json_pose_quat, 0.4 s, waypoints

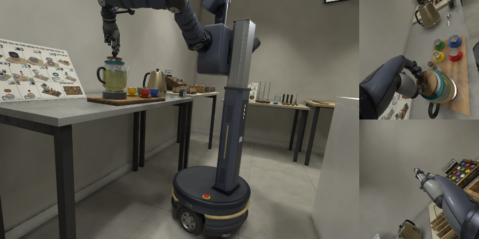R 388 -547 1170, 36 93 8, 90 -37 23, 0, tips 64 96 80, 23 80 105, 5 84 111, -13 79 106, -32 68 91. L 310 566 1060, 2 0 -100, -72 69 -1, 20, tips 16 -29 123, 23 -64 125, 6 -64 124, -10 -41 61, -21 -40 55. Base. Camera -601 1156 931, 61 -77 -19, -77 -63 7
{"right": {"position": [0.388, -0.547, 1.170], "rotation": [0.343, -0.511, -0.443, -0.651], "gripper": 0.000, "thumb": [0.064, 0.096, 0.080], "index": [0.023, 0.080, 0.105], "middle": [0.005, 0.084, 0.111], "ring": [-0.013, 0.079, 0.106], "little": [-0.032, 0.068, 0.091]}, "left": {"position": [0.310, 0.566, 1.060], "rotation": [0.008, -0.393, 0.919, -0.004], "gripper": 0.020, "thumb": [0.016, -0.029, 0.123], "index": [0.023, -0.064, 0.125], "middle": [0.006, -0.064, 0.124], "ring": [-0.010, -0.041, 0.061], "little": [-0.021, -0.040, 0.055]}, "base": [0.000, 0.000, 0.000]}

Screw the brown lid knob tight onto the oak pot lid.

{"right": {"position": [0.389, -0.547, 1.170], "rotation": [0.343, -0.513, -0.444, -0.649], "thumb": [0.065, 0.096, 0.080], "middle": [0.005, 0.084, 0.112], "ring": [-0.013, 0.078, 0.106]}, "left": {"position": [0.310, 0.567, 1.057], "rotation": [0.005, 0.022, 1.000, -0.004], "gripper": 0.004, "thumb": [0.015, -0.034, 0.123], "index": [0.024, -0.063, 0.125], "middle": [0.006, -0.063, 0.124], "ring": [-0.010, -0.040, 0.061], "little": [-0.021, -0.040, 0.056]}, "base": [0.000, 0.000, -0.001]}
